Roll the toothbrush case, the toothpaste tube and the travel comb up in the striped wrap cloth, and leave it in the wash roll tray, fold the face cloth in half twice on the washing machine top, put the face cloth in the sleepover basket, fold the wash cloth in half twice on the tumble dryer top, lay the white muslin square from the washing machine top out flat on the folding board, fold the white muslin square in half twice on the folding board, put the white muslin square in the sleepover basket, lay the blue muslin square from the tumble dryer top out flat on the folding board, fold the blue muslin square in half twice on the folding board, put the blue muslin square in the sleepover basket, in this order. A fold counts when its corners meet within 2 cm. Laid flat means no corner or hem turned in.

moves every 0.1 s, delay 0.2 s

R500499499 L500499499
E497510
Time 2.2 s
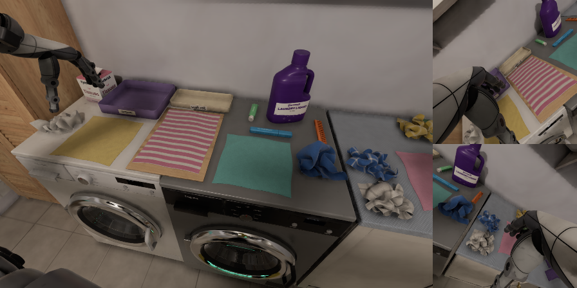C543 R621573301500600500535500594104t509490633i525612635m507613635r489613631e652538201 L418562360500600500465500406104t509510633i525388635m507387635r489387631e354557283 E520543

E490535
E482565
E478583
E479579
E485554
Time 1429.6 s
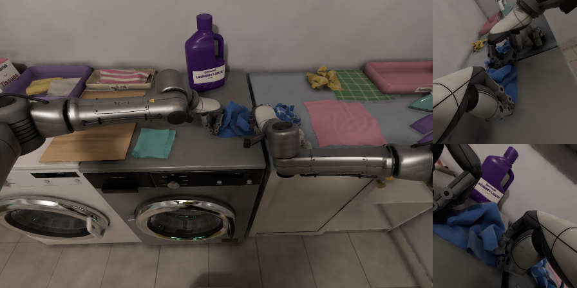C549 R534630385496590544492456589020t516533634i525569635m507569635r489569631e619581305 L496629378502600501413503450000t518454635i527448635m507448636r489448632e397569321 E500549

Rt499492501 L490496492500491500500t502479491
L491496493500492500500t502479491
L494498495500495500500t502479491
Lt502479491
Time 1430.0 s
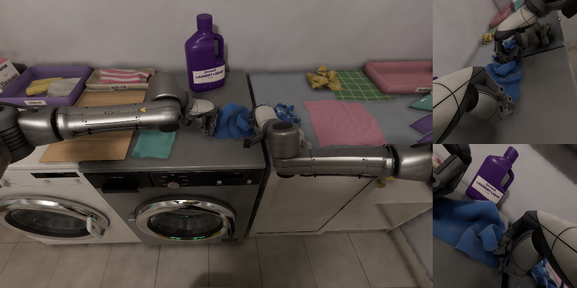C549 R534630385496590544492456589021t516532634i525569635m507569635r489569631e619581305 L492627375502600501421503438000t518453634i527448635m507448636r489448632e392572317 E500549

L500499499t502479491
Lt502479491
Lt502479491
Lt502479491
Rt499494502 Lt502479491
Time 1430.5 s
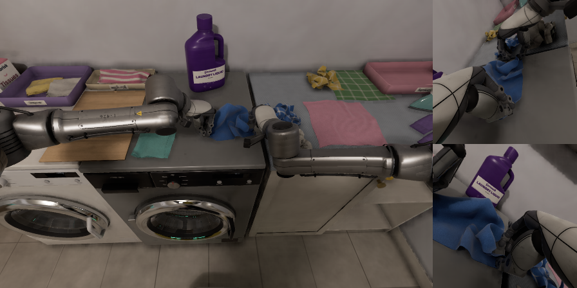C549 R534630385496590544492456589021t515532634i525569635m507569635r489569631e619581305 L491626374502600501424503435000t518453634i527448635m507448636r489448632e391573316 E500549

L501500499t502479491
Lt502479491
R500503499 Lt502479491
Lt502479491
Lt502479491
R499502496499500500500t499493501r500501500 Lt502479491
R499502490 Lt502479491
R499502486499499500500t499492501i500501500m500501500 Lt502479491
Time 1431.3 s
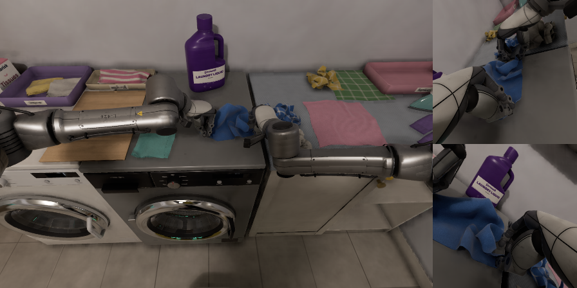C549 R534630385496590544492456589020t516533635i525569635m507569635r489569631e619581305 L491627374502600501424503435000t518453634i527448635m507448636r489448632e391573316 E500549

R500502485499499499500i500500501 Lt502479491
R500501485498499499500t498490501i500501500m500501500r500501500 Lt502479491
R499502485t499491501i500499500r499500500 Lt502479491
R499502485498499500500t498490500i500501499m500501500r500501500 Lt502479491
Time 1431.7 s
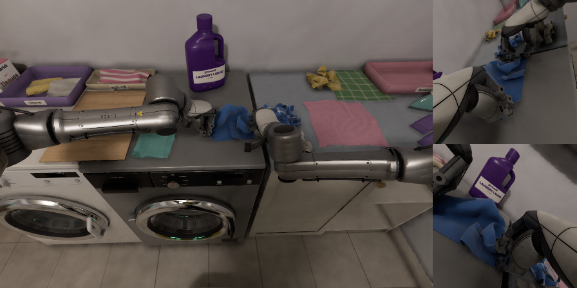C549 R534630379497590543491457590021t516532634i525569636m507570635r489570631e620581304 L491627374502600501424503435000t518453634i527448635m507448636r489448632e391573316 E500549

R499502485t499491500i500501500 Lt502479491
R499502485498499500500t498489500i500503500m500502500r500502500 Lt502479491
R498501485497499500500t498490501m500502500r500502500 Lt502479491
R497501486497499499500t498489501i500503500m500503500r500503500 Lt502479491
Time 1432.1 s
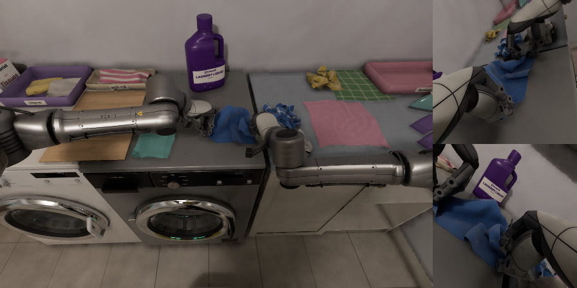C549 R533630374496591541490459591025t515530634i525570635m507571635r489571631e621581302 L491627374502600501424503435000t518453634i527448635m507448636r489448632e391573316 E500549

R497502486497498499500 Lt502479491
R497502486497498500500t498490501i500502500m500502500r500502500 Lt502479491
R497501485497499500500 Lt502479491
R497501489497499499500t498490502 Lt502479491
